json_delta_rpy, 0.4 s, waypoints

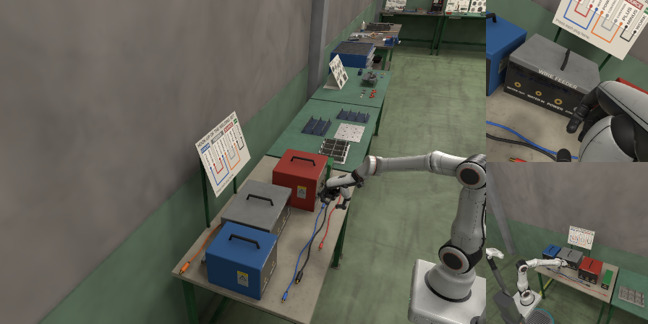R 588 -150 239, 4 14 -99, 99 -11 3, 15, tips 24 41 155, 25 93 156, 9 61 106, -14 57 94, -31 56 85. Base. Camera 353 1220 1318, 39 -76 -52, -89 -45 -3

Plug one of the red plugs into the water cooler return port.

{"arm": {"position": {"x": 19.9, "y": 15.4, "z": -147.3}, "rotation": {"roll": 0.0, "pitch": -0.1, "yaw": -0.1}, "thumb": {"thumb_x": 0.1, "thumb_y": -0.9, "thumb_z": -0.1}, "index": {"index_x": -0.2, "index_y": 0.1, "index_z": 0.3}, "middle": {"middle_x": 0.0, "middle_y": 0.1, "middle_z": 0.2}, "ring": {"ring_x": -0.1, "ring_y": 0.4, "ring_z": -0.1}, "little": {"little_x": 0.3, "little_y": 0.0, "little_z": 0.4}}}
